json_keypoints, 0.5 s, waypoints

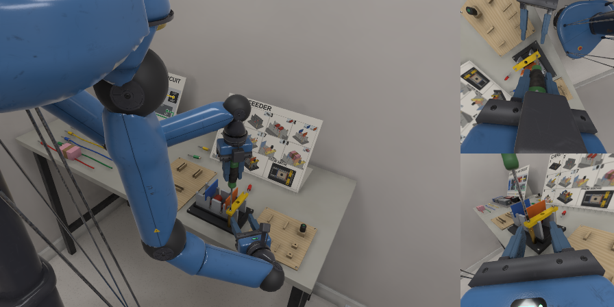R 409 -280 88, 67 74 -8, 74 -67 0, 50. L 429 -224 239, 0 -1 -100, -73 69 0, 30. Base. Camera -264 -582 855, 73 39 -57, 50 -86 5
{"right": {"points": [329.1, -368.8, 98.6, 383.7, -256.9, 88.5, 435.2, -303.7, 88.4]}, "left": {"points": [429.2, -222.9, 358.7, 410.7, -206.5, 238.6, 447.4, -241.1, 238.8]}, "base": [0.0, 0.0, 0.000]}

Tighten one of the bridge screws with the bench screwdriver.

{"right": {"points": [329.6, -368.6, 98.7, 384.2, -256.8, 88.6, 435.7, -303.5, 88.5]}, "left": {"points": [431.2, -220.7, 356.3, 433.5, -210.9, 236.4, 428.7, -230.3, 236.3]}, "base": [0.1, -0.2, 0.000]}
